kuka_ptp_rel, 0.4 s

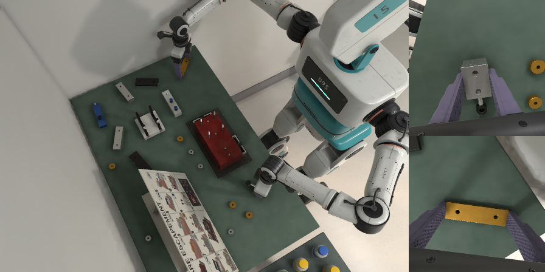R joints 98 81 -113 87 92 -75 53, 409 -538 834, 0 0 -100, -75 -67 0, 104. L joints 95 36 -107 106 -90 76 10, 434 142 851, 0 0 -100, 86 51 0, 40. Torso joints 341. Base. Camera 794 353 2118, -20 -37 -91, -87 50 -1

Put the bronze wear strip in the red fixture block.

R: PTP_REL {A1 2.96, A2 1.07, A3 3.05, A4 1.74, A5 -0.44, A6 -6.05, A7 -0.69}
R: GRIP(94.4)
L: PTP_REL {A1 1.46, A2 0.42, A3 1.07, A4 0.57, A5 1.52, A6 1.57, A7 -0.63}
L: GRIP(0.0)
